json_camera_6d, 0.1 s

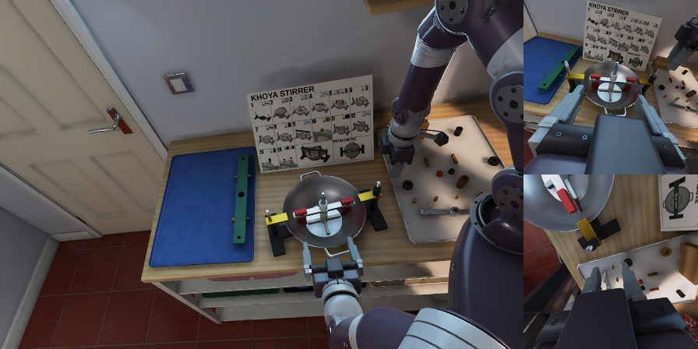R 373 -21 863, 17 58 80, 10 -82 57, 38. L 158 173 727, 2 -51 86, 98 -14 -11, 94. Base. Camera 937, -18 -57 -80
{"right": {"position": [0.373, -0.021, 0.863], "rotation": [-0.980, 0.023, 0.197, 0.095, -0.816, 0.570], "gripper": 0.038}, "left": {"position": [0.158, 0.173, 0.727], "rotation": [-0.178, -0.849, -0.497, 0.984, -0.141, -0.112], "gripper": 0.094}, "base": [0.000, 0.000, 0.000]}

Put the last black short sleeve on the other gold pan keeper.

{"right": {"position": [0.395, -0.036, 0.869], "rotation": [-0.957, -0.092, 0.274, 0.231, -0.812, 0.537], "gripper": 0.038}, "left": {"position": [0.159, 0.173, 0.727], "rotation": [-0.177, -0.849, -0.497, 0.984, -0.141, -0.110], "gripper": 0.094}, "base": [0.000, 0.000, 0.000]}
